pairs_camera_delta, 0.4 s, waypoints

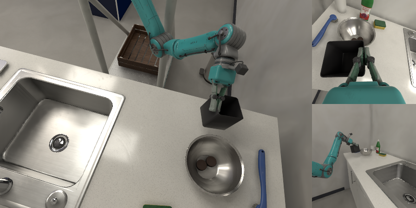R 198 11 568, -19 98 6, -95 -17 -24, 2. Camera 1575, 6 -48 -87

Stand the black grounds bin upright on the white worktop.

position x=-12 y=+13 z=+46 rotation rx=+1.0 ry=+15.5 rz=+2.0 grip=-2
